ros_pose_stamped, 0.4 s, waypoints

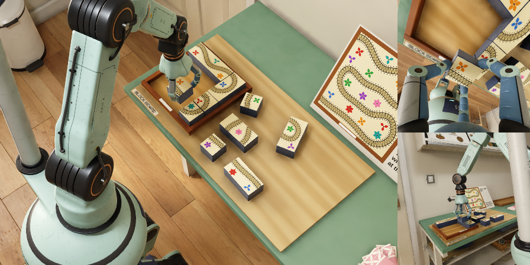R 364 161 119, 0 -1 -100, 10 -99 1, 58, tips 0 -34 146, 33 20 146, -33 20 146. Base. Camera -105 -651 1345, 28 45 -85, 78 -62 -7
pose: {position: {x: 0.3637, y: 0.1610, z: 0.1192}, orientation: {x: 0.999, y: 0.051, z: -0.001, w: 0.006}}
gripper: {position: 0.0585}
thumb: {thumb_x: 0.0000, thumb_y: -0.0345, thumb_z: 0.1460}
index: {index_x: 0.0332, index_y: 0.0199, index_z: 0.1463}
middle: {middle_x: -0.0331, middle_y: 0.0198, middle_z: 0.1462}
base: {forward: 0.0000, left: 0.0000, turn_left: 0.000}

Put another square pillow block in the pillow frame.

pose: {position: {x: 0.3594, y: 0.1676, z: 0.0857}, orientation: {x: 1.000, y: 0.008, z: -0.001, w: 0.006}}
gripper: {position: 0.0431}
thumb: {thumb_x: 0.0000, thumb_y: -0.0283, thumb_z: 0.1447}
index: {index_x: 0.0132, index_y: 0.0148, index_z: 0.1403}
middle: {middle_x: -0.0131, middle_y: 0.0147, middle_z: 0.1402}
base: {forward: -0.0002, left: 0.0001, turn_left: 0.000}
